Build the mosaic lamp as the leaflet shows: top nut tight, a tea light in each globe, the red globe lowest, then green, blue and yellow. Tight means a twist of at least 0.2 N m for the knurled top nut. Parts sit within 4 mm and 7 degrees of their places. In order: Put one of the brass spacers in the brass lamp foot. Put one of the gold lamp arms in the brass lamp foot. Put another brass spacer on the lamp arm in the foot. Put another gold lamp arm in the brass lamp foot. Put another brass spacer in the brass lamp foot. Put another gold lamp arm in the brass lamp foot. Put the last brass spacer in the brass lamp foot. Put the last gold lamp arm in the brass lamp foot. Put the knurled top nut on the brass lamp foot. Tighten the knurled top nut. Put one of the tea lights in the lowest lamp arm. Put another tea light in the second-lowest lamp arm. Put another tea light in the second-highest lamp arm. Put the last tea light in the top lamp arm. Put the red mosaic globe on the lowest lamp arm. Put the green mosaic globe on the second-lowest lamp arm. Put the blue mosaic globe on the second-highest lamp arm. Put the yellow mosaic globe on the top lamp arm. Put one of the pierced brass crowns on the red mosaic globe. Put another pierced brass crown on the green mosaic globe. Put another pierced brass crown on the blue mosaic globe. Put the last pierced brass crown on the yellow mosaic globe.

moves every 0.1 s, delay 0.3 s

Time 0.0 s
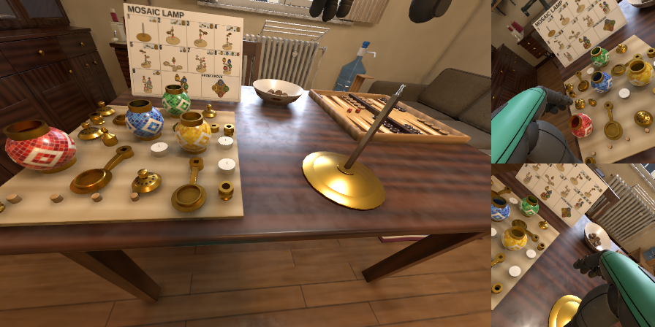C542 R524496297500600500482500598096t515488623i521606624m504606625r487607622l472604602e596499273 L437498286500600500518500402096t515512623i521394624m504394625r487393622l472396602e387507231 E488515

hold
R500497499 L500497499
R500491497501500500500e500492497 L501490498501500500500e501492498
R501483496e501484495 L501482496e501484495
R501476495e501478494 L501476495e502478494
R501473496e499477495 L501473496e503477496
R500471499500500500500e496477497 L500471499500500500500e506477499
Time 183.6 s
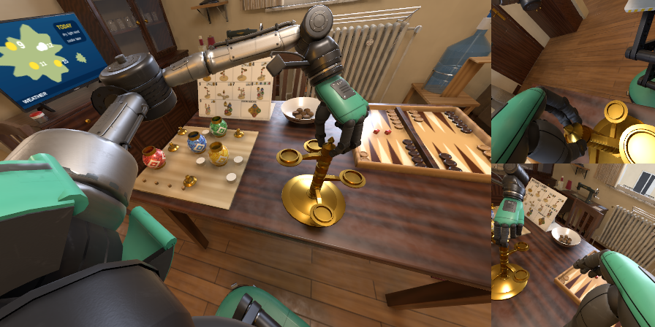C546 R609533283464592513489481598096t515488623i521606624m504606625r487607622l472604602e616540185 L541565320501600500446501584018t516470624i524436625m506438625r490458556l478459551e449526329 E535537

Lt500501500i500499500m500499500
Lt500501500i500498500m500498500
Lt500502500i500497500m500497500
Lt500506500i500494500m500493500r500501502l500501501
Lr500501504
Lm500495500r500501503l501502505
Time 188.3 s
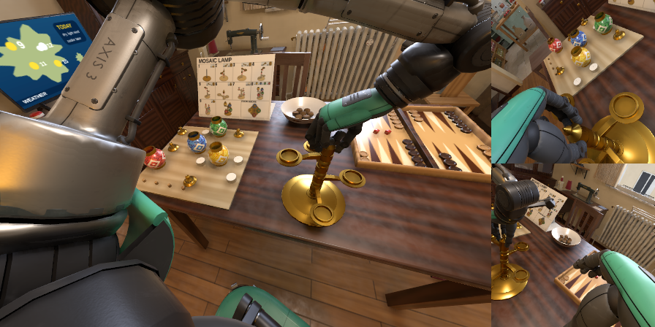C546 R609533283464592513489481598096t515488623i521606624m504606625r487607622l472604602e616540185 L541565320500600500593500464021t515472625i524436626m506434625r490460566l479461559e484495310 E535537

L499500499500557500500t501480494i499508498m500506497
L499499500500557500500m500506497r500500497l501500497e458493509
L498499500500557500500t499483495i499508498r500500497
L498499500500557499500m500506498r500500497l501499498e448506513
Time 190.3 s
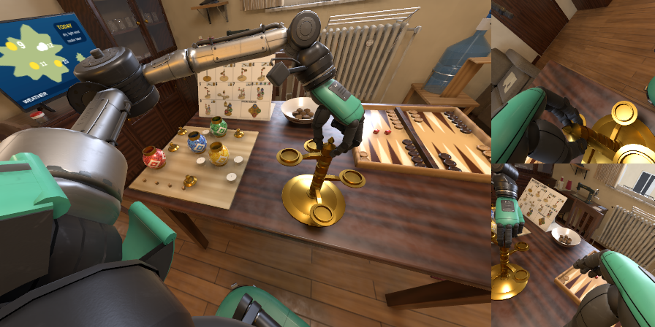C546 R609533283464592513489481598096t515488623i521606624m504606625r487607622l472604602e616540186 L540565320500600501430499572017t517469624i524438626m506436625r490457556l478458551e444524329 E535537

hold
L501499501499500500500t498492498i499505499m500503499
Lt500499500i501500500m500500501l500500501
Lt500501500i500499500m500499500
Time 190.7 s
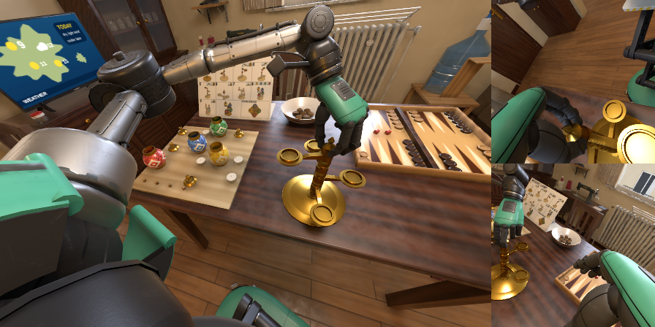C546 R609533283464592513489481598096t515488623i521606624m504606625r487607622l472604602e616540186 L541565321500600501446500584017t517469625i524438625m506436625r490457556l478458551e450525329 E535537

Lt500501500i500498500m500498500
L501500500t499502500i499498500m500498500
Lt499502500i500498500m500497500
Lt498508500i500493500m500493500r500502503l501502502
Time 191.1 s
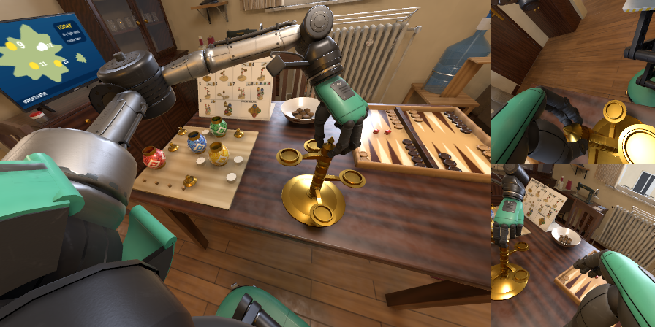C546 R609533283464592513489481598096t515488623i521606624m504606625r487607622l472604602e616540185 L540565321500600500446500584020t518471625i525436626m506435626r490457556l478458551e449525329 E535537

Lm500495500r500501503l501501503
Lt498504499m500498500r500502506l501501505
Lr500501504l501501503
Ll500500502
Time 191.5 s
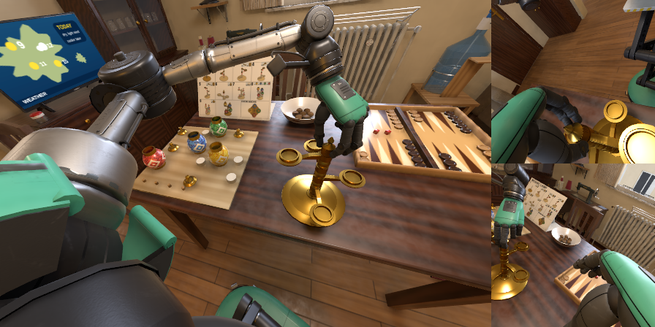C546 R609533283464592513489481598096t515488623i521606624m504606625r487607622l472604602e616540185 L541565321500600500446500584028t517475625i524432626m506430625r490457557l478459552e449525329 E535537

Lr500500502l500500502
hold
L500500500r500500502
L500501500500487500500r500500502l501500501e490496499
L500501500501465501500l501500501
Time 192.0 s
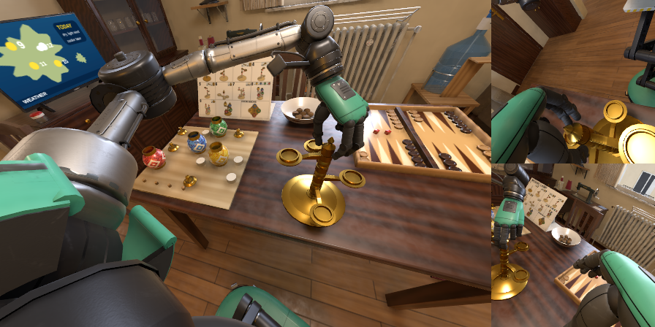C546 R609533283464592513489481598096t515488623i521606624m504606625r487607622l472604602e616540185 L541565321500600500446500584035t515478624i524428626m506428625r490459563l478460557e449525329 E535537

L499499500501451500500r500500502e462490493
L499498499500448499500l500500501e463483490
L499498499500450499500
L500499499500452499500e483478490
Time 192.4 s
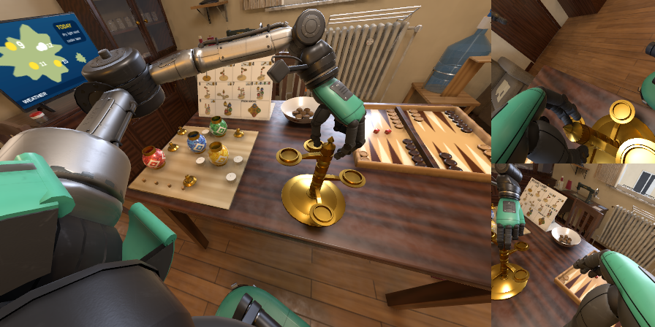C546 R609533283464592513489481598096t515488623i521606624m504606625r487607622l472604602e616540185 L541566321499600501422499563035t515479624i524428626m506428625r490459565l479461559e444524328 E535537

L500500499500454499500
L501499500500467499500
L501498501501485499500
hold
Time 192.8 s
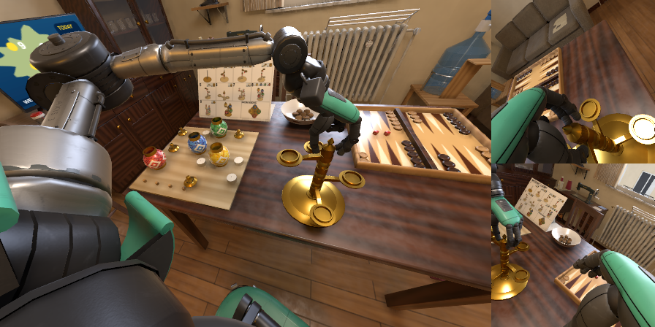C546 R609533283464592513489481598096t515488623i521606624m504606625r487607622l472604602e616540185 L541566320499600500400499496035t515479624i524428626m506428625r490459566l478461560e433516325 E535537

hold
hold
hold
L500500499
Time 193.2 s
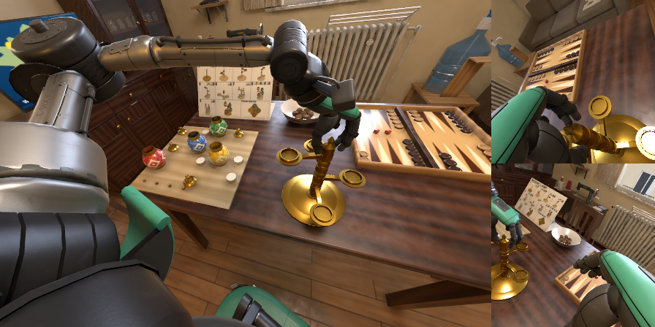C546 R609533283464592513489481598096t515488623i521606624m504606625r487607622l472604602e616540185 L541565320500600500403500474035t515479624i524428626m506428625r490459566l478461560e433513323 E535537

hold
L500499499
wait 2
Li499503499m500501500
Lt500496500i499507499m500505500
Li500506500
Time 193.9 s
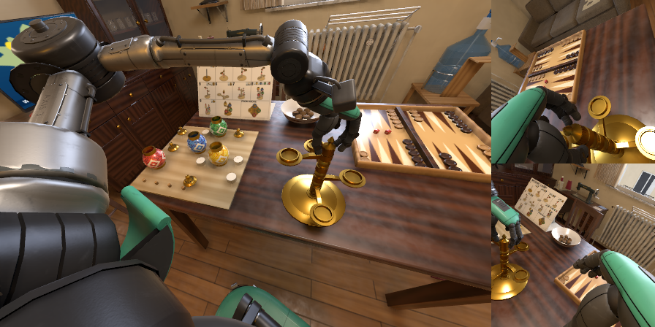C546 R609533283464592513489481598096t515488623i521606624m504606625r487607622l472604602e616540185 L541565320500600500403500474035t515479624i524428626m506428625r490459566l478461560e433513323 E535537

Lt500496500i500504500m500505500
Lt500497500i500504500m500505500
Lt500497500i500505500m500505500
Lt500496500i500505500m500505500
Lt500499500i500501500m500501500
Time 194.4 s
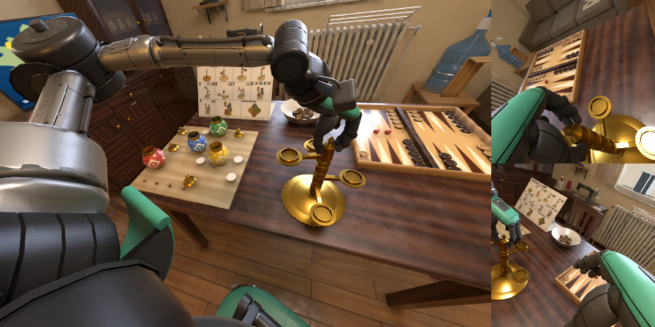C546 R609533283464592513489481598096t515488623i521606624m504606625r487607622l472604602e616540185 L541565320500600500403500475026t515475624i524434625m506433625r490459566l478461560e433513323 E535537

Lt501487497i499506498m500506497r500500498l501500499
Lt502476492i498512496m499511495r500500497l501500497
Lt503470488i497515494m499514493r500500497
L500500500500513500500r500500497l501500497
L500500500500531501500t503471489i497517494m500515494r500500497
Re500500501 L500499500500544501500i498517494r500500497l500500498e506526509
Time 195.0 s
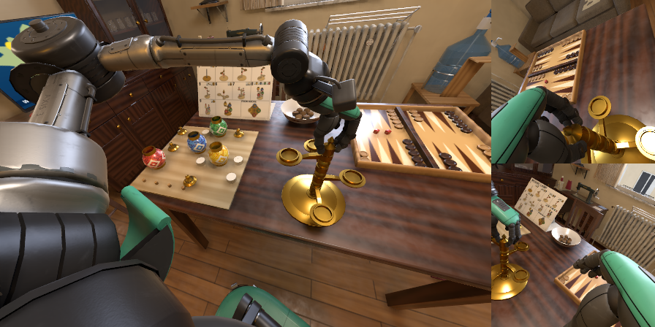C546 R609533283464592513489481598096t515488623i521606624m504606625r487607622l472604602e616540185 L541565320500600500403500475018t515472624i524438625m506438625r490459565l479460558e433513323 E535537

L500499499500550500500r500500497l500500498e516531511
L499500499499554500500
L499500499499556500500t499471488r500499497l500499498
L499500499500552500500
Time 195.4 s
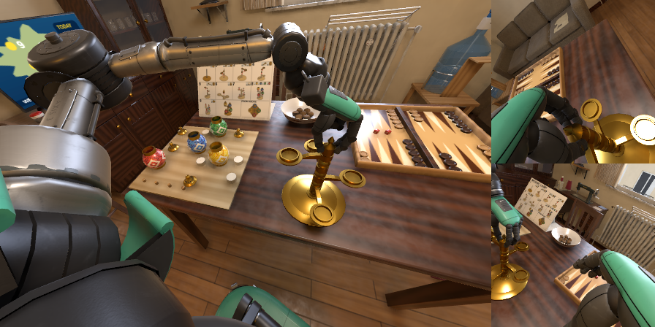C546 R609533283464592513489481598096t515488623i521606624m504606625r487607622l472604602e616540185 L541565320499600501401499512017t517471624i524438625m506439625r490460561l479460555e434518325 E535537

L499499499500532500500
L499499499500512500500r500499498l500499499
hold
Lt496471488m500513493r500499499l500499499
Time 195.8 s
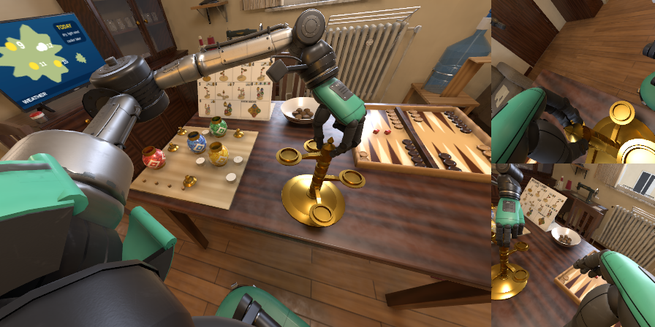C546 R609533283464592513489481598096t515488623i521606624m504606625r487607622l472604602e616541185 L541565320500600500437500578017t518471624i524438625m506440625r490459558l479460553e447527329 E535537

Lt497479493i498512496m500509495
Lt499494499i499503499m500503499
Lt500501500i500499500m500499500r500501500l500501501
Lt500501500i500499500m500499500
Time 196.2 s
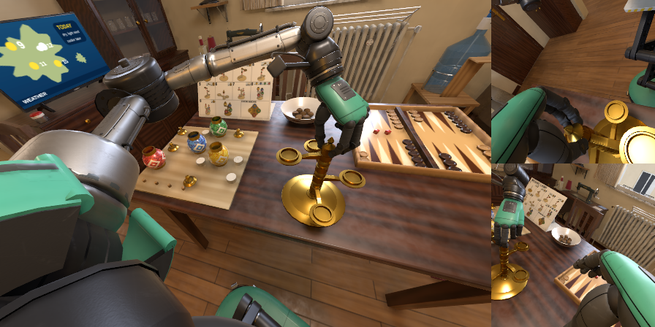C546 R609533283464592513489481598096t515488623i521606624m504606625r487607622l472604602e616541185 L541565320501600499446501584016t519470624i524438625m506440625r490458556l478458551e449528329 E535537

Lt500501500i500498500m500498500
Lt500502500i500498500m500497500
Lt499505500i500494500m500491500r500500502l501500501
Lt497507500i499493500m501489500r500501505l501501504
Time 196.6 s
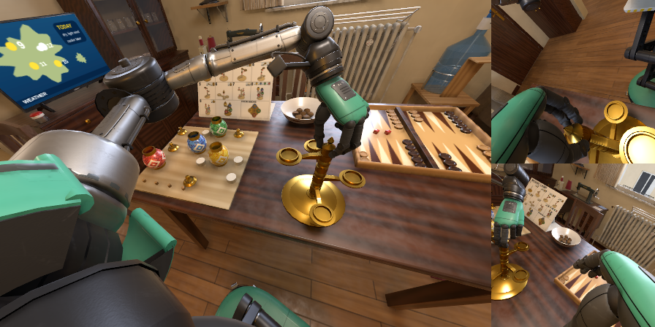C546 R609533283464592513489481598096t515488623i521606624m504606625r487607622l472604602e616541185 L541565320500600499446501584021t519473624i525436626m505438625r490459556l478459552e450528329 E535537

Lt497504500m501493500r500501505l501501503
Lt497501500m500498500
L500500500500495500500m500501500r500500502l500500502e494495499
L500500500500474501500r500500502
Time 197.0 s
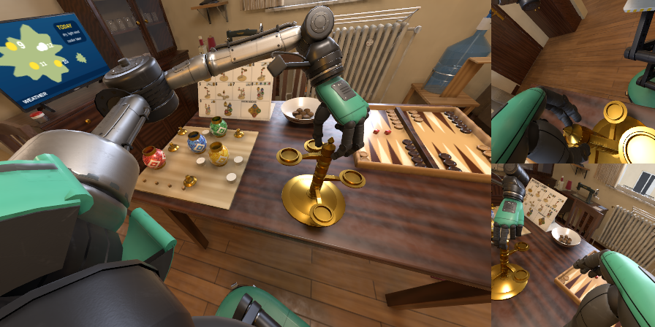C546 R609533283464592513489481598096t515488623i521606624m504606625r487607622l472604602e616541186 L541565320500600500446500584035t517479624i524429626m506428626r490460560l479460555e450527329 E535537

L500499500501454501500r500500502
L499499500501447500500r500500502l500500502
L499499499500447499500r500500502e468485491
L500499499500449498500r500500502
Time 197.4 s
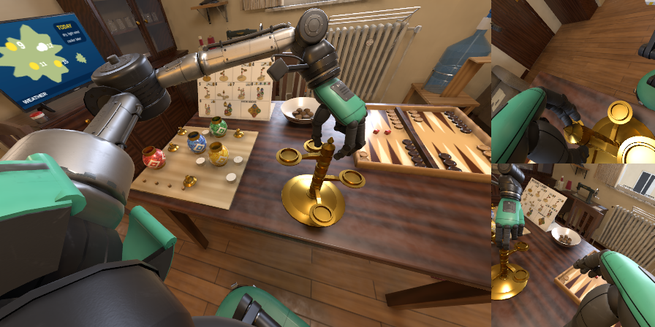C546 R609533283464592513489481598096t515488623i521606624m504606625r487607622l472604602e616541185 L541566320499600500427499568036t515479624i524428626m506428626r490460563l478460557e446526329 E535537

L500499499500451499500l500500501
L500499500500463499500l501501501
L500499500501481499500
hold
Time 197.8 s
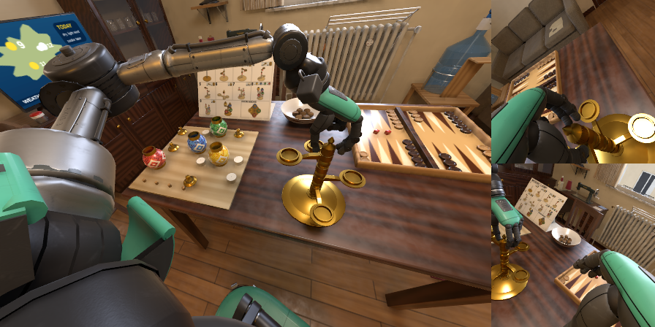C546 R609533283464592513489481598096t515488623i521606624m504606625r487607622l472604602e616541186 L541565320499600500400499499035t515479624i524428626m506428626r490460565l478460559e433520326 E535537

hold
hold
Lt500495500i500506500m500506500
hold
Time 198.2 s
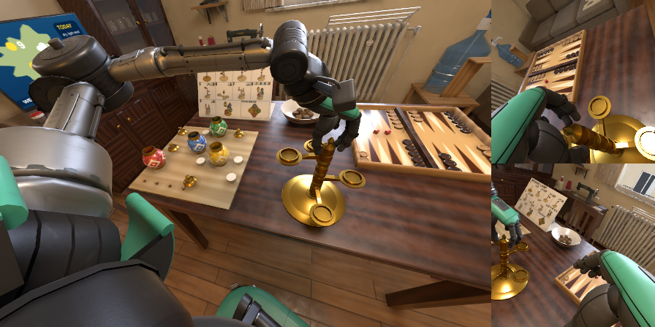C546 R609533283464592513489481598096t515488623i521606624m504606625r487607622l472604602e616541185 L541565320500600500403500474035t515479624i524428626m506428626r490460566l479461559e433518325 E535537

Lt500495500i500506500m500506500
Lt500496500i500506500m500506500
Lt500496500i500506500m500506500
Lt499500500i500507500m500501500
L500500500500511500500t500489497i499506498m500505497r500500499l500500499
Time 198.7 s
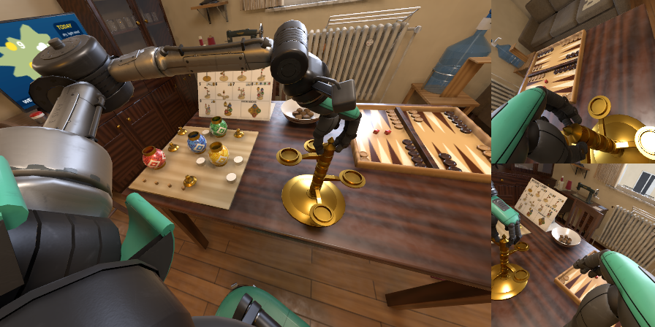C546 R609533283464592513489481598096t515488623i521606624m504606625r487607622l472604602e616541186 L541565320500600500403500474024t515474624i524435626m506435626r490460566l479461559e433518325 E535537

L499500500500529501500t502477492i498510495m499511494r500500497l500500498
L499500500500543500500t503468487i497515493m499515493l500500497
L500500500500550500500t502470488m500514494r500500497e515525508
L500499499500554500500t497480493i498514495m501508496r500500497l501499497
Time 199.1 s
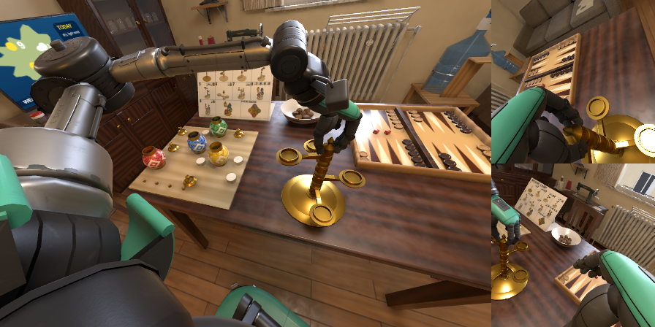C546 R609533283464592513489481598096t515488623i521606624m504606625r487607622l472604602e616541186 L541565320500600500401500486019t516472624i524438626m506438625r490460565l479461559e432518325 E535537

L500499498499556500500t494480493
L499499498499554500500t493477492i498516495m500509496r500500497l501499498
L499499498500535500500t493474490i498517494m500510496l500500498
L499499498500514500500t493473489i497518494m500511495r499500497l500500498
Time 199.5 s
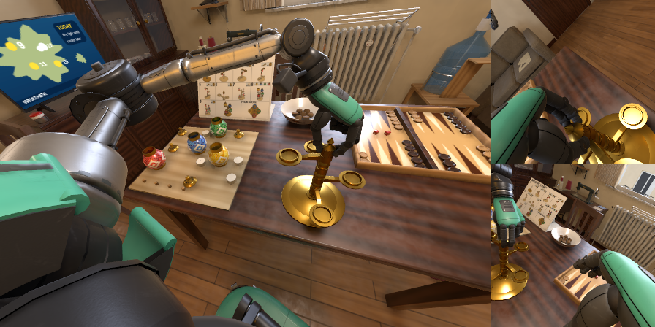C546 R609533283464592513489481598096t515488623i521606624m504606625r487607622l472604602e616541185 L541566321500600500417499555017t521470624i524436626m506440624r491460561l479460555e439527328 E535537

Lt491472489i497517494r499499498l500500498
Lt490473489l500499498
Lt493479493i498513496m501507497l500499499
Lt497493498i499504499m501503499l500500501
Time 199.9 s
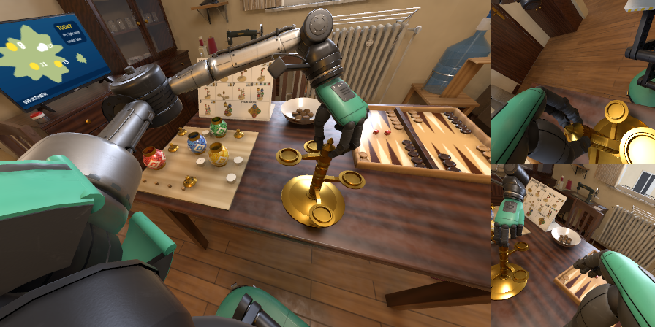C546 R609534283464592513489481598096t515488623i521606624m504606625r487607622l472604602e616541185 L541566321500600499446501584015t523469624i524437626m505441624r490460558l479460553e450531329 E535537

Lt500501500i500499500m500499500r500501501
Lt500501500i500499500m500498500
Lt499501500i500499500m500497500
Lt499502500i500498500m500497500
Lt498505500i500494500m500493500r500500501l501501501
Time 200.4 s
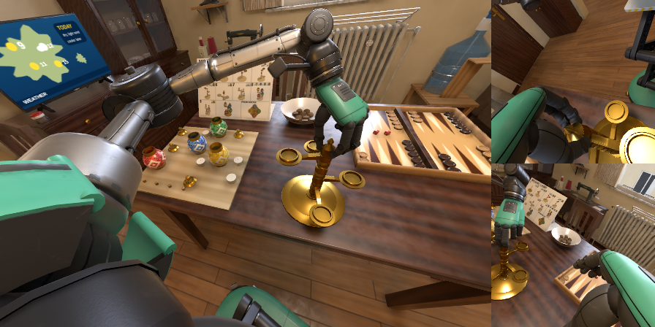C546 R609534283464592513489481598096t515488623i521606624m504606625r487607622l472604602e616541185 L541566321500600499446501584017t524471624i523436626m505441624r490459558l478460552e450531329 E535537

Lt495508500i500493500m501490500r500500502l500500502
Lt494505500m501493500r500499505l500500502
Lt495501500l500500504
L499500500500496500500m501499500r500500504
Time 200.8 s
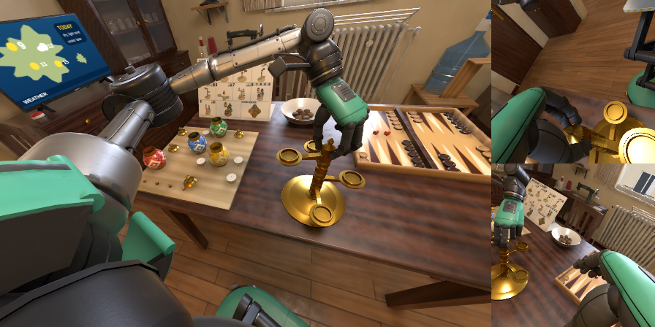C546 R609533283464592513489481598096t515488623i521606624m504606625r487607622l472604602e616541186 L541566320500600499446500584025t523474624i523433626m504436625r490460559l479460553e451531330 E535537

L499500500501477500500t498499500r500500502
L500500500501456500500t499500500r500500502l500500502e465493496
L499499500500447500500
L499499500500446499500
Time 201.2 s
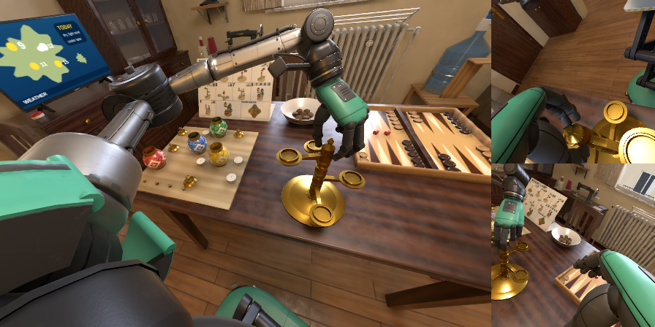C546 R609533283464592513489481598096t515488623i521606624m504606625r487607622l472604602e616541185 L541566320500600500444500583035t516478624i523428626m506428625r490460564l478460557e450531330 E535537

L500498500500448499500e476483492
L500499499500450499500l501501501
L501498499500461499500
L501499499501480499500
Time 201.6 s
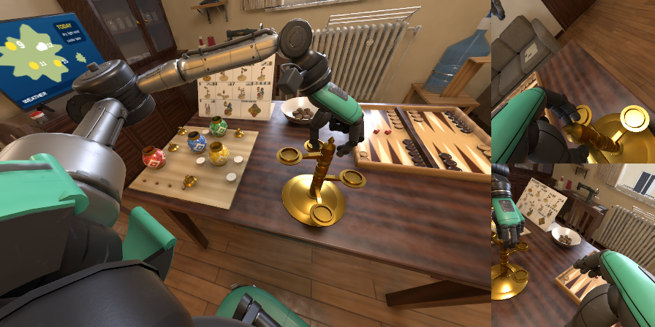C546 R609533283464592513489481598096t515488623i521606624m504606625r487607622l472604602e616541185 L541566320499600500404499528035t515478624i523428626m506428625r490460566l478460559e436527327 E535537

hold
hold
L500500500500500500500
hold
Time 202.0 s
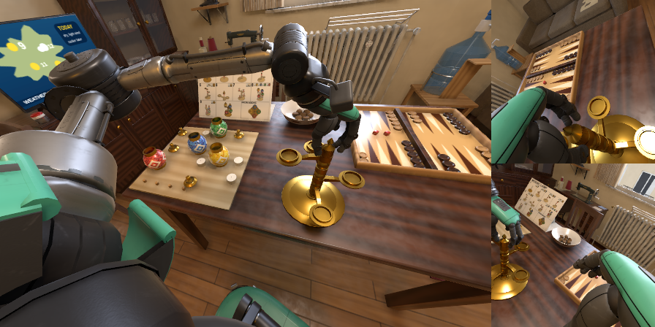C546 R609534283464592513489481598096t515488623i521606624m504606625r487607622l472604602e616541186 L541566320500600500403500474035t515478624i523428626m506428625r490460566l479461560e433522326 E535537

hold
Lt500496500i500507499m500504500
hold
Lt499496501i500506500m500504501
Lt499496500i500504500m500504500
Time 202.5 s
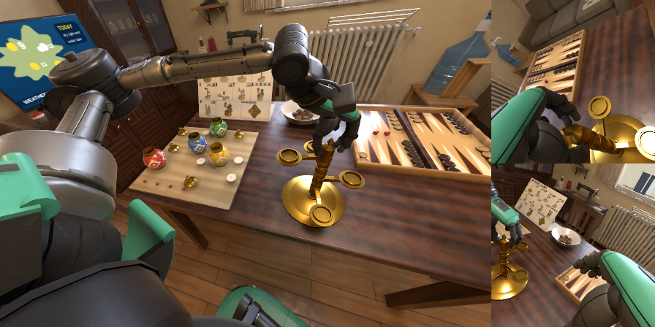C546 R609534283464592513489481598096t515488623i521606624m504606625r487607622l472604602e616541186 L541566320500600500403500474035t516478624i523428626m506428625r490460566l479461560e433522326 E535537

Lt500495500i500504500m500504500
Lt500499500i500505500m500505500
Li501500500m500504500
Li500500499m500505500
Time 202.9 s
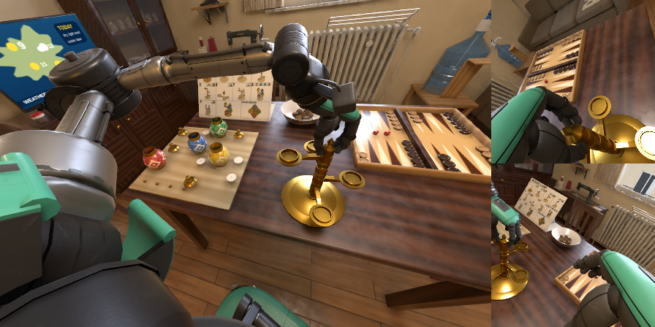C546 R609534283464592513489481598096t515488623i521606624m504606625r487607622l472604602e616541185 L541566320500600500403500474023t515473625i524436625m506434625r490460566l479461560e433522326 E535537

L499500500500511500500t501492498i499505499m500502499
L499500500500530500500t502480494i498510497m500506497r500500498l500500498
L499500500500545500500t502475492i498513496m500509495r500500497l501500497
L500500500500550500500t500476492i498514496m500510496r500500497
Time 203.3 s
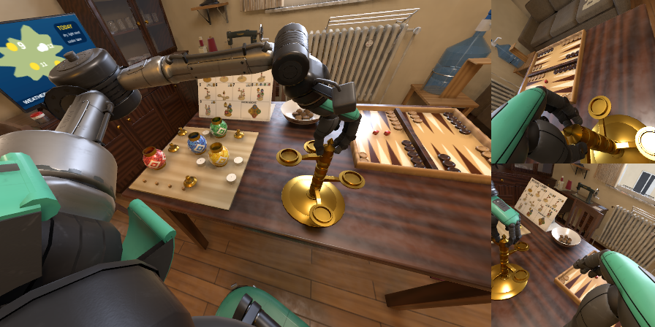C546 R609534283464592513489481598096t515488623i521606624m504606625r487607622l472604602e616541185 L541566320500600500403500476021t515474625i524437625m506438626r490460566l479461560e433522326 E535537

L500499499500549500500t497476491i498515495m500510495r500500497l501500497
L500499498499532500500t493474490i497517494m500511495r500500497e516503504
Lt492472488i497517493m500512494r500500497l500500498
L499499500500503500500t490472488m500511495r500500497l500500498
